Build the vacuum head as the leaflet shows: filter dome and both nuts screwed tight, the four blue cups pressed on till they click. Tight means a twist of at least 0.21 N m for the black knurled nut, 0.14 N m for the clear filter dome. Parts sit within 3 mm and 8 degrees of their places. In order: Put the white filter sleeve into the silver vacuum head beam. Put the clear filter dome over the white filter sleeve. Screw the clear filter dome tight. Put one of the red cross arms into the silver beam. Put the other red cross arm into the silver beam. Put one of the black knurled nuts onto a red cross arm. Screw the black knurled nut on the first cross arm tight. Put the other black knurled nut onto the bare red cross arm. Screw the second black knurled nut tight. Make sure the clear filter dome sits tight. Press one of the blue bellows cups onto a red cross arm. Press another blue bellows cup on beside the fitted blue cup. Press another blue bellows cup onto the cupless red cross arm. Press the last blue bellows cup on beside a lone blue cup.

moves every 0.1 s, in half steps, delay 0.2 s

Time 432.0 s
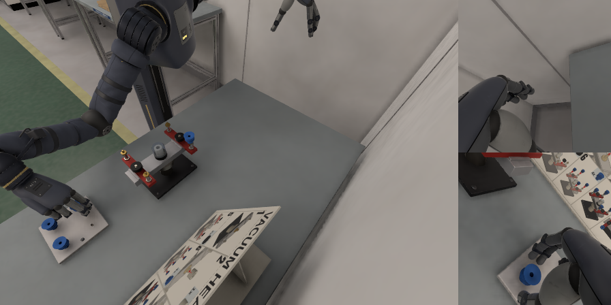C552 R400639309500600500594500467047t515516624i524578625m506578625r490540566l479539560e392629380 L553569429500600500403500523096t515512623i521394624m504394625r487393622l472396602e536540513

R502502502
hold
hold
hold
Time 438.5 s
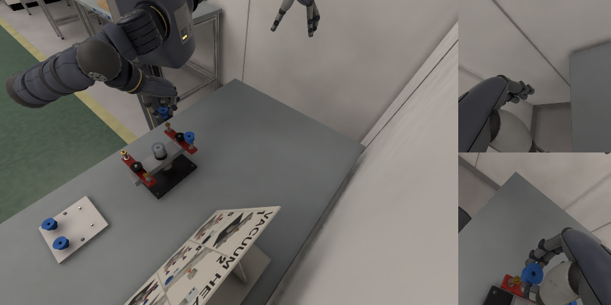C552 R457602366500600500570500571020t515528624i524563626m506562625r490542556l478542551e374586366 L553568429500600500403500523096t515512623i521394624m504394625r487393622l472396602e536540513

R500500500t503526491i498486495m499488494r499501500
R500502500t503527490i498485494m499487493
R502506500
R502506500t503528490m500488494
R502506498
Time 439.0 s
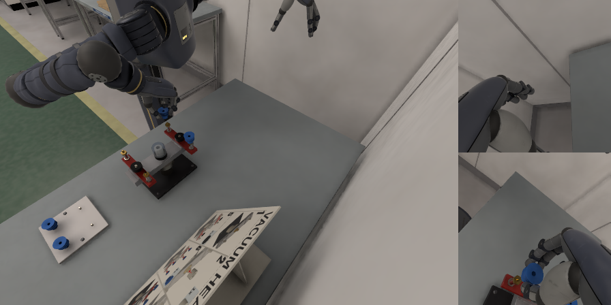C552 R457602366500600500570500571019t515528624i524562625m506561624r490543556l478542551e374586366 L553569429500600500403500523096t515512623i521394624m504394625r487393622l472396602e536540513

R502506498
R502506500
R500508500
R498508500
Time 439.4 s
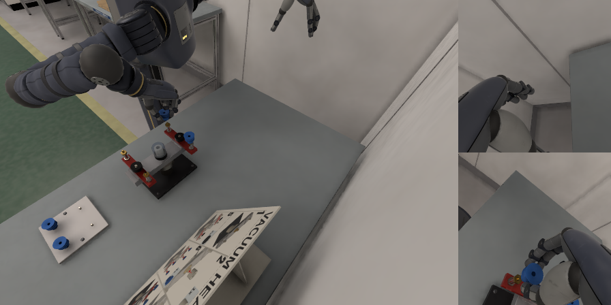C552 R458604366500600500570500571019t515528624i524562625m506561625r489543556l478542551e374586366 L553569429500600500403500523096t515512623i521394624m504394625r487393622l472396602e536540513

R500506500
R500504500
hold
hold
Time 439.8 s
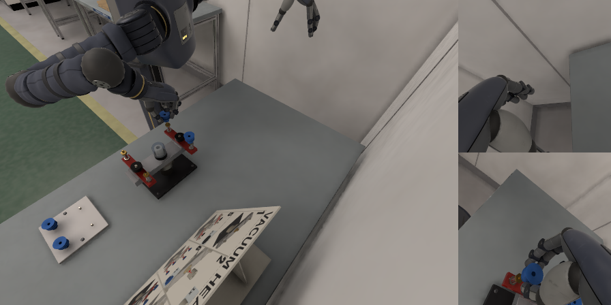C552 R458605365500600500570500571019t515528624i524562625m506561625r489543556l478542551e374586367 L553568429500600500403500523096t515512623i521394624m504394625r487393622l472396602e536540513

R500502502
hold
R500502500
R500502500
R500502500
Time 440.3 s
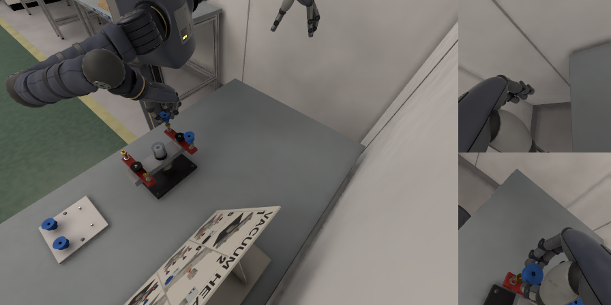C552 R458606366500600500570500571019t515528624i524562625m506561625r489543556l478542551e374586367 L553569429500600500403500523096t515512623i521394624m504394625r487393622l472396602e536540513

R500502500
R500502500
R500502502
R500502502
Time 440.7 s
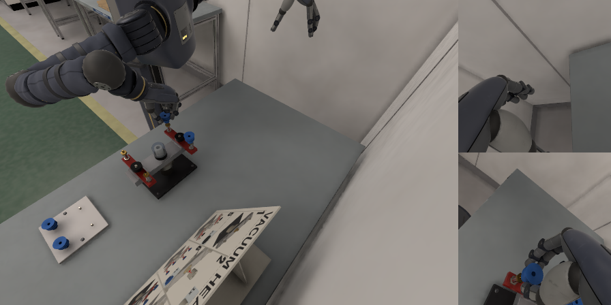C552 R458606365500600500570500571019t515528624i524562625m506561625r489543556l478542551e374586367 L553569429500600500403500523096t515512623i521394624m504394625r487393622l472396602e536540513

R500502500
R500502500
R500502500
R498502502
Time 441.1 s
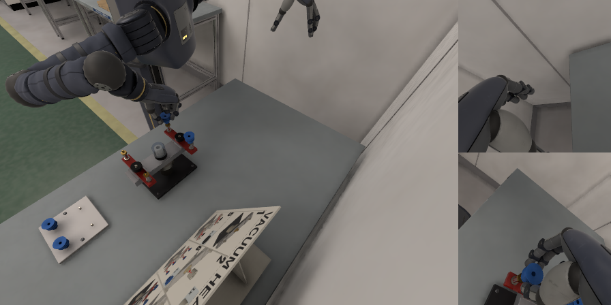C552 R458607366500600500570500571019t515528624i524562625m506561625r489543556l478542551e373586367 L553569429500600500403500523096t515512623i521394624m504394625r487393622l472396602e536540513

R498502502
hold
R500502500
hold
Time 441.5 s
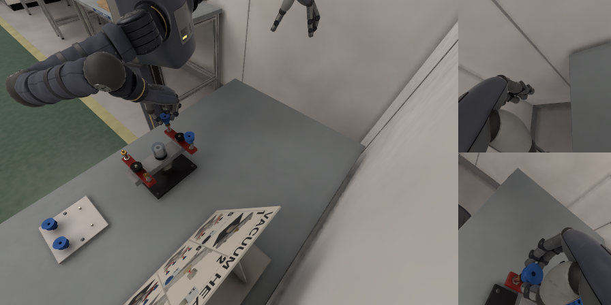C552 R458607366500600500570500571019t515528624i524562625m506561625r489543556l478542551e373586368 L553569429500600500403500523096t515512623i521394624m504394625r487393622l472396602e536540513

R500502500
R500502500
R500504500
hold
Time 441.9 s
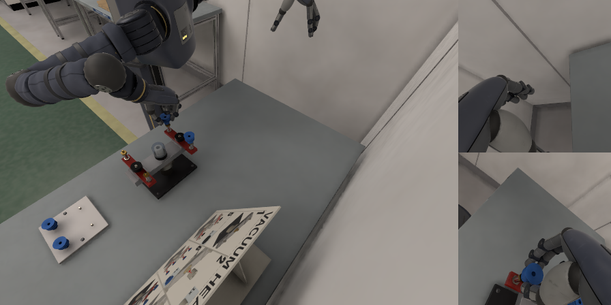C552 R458608366500600500570500571019t515528624i524562625m506561625r489543556l478542551e373586368 L553569429500600500403500523096t515512623i521394624m504394625r487393622l472396602e536540513

R498504500t504528489m499488495
hold
hold
hold
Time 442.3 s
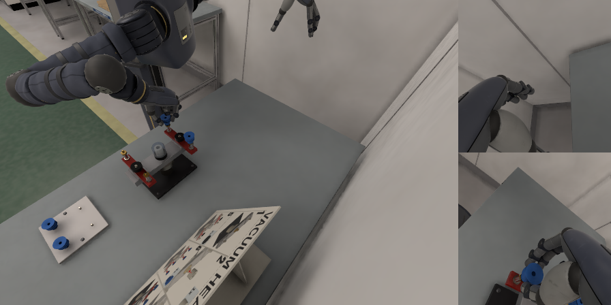C552 R458609366500600500570500571019t515529624i524563625m506562625r489543556l478542551e373587368 L553569429500600500403500523096t515512623i521394624m504394625r487393622l472396602e536540513

R500504500
R500508500
R500512500
R500514500
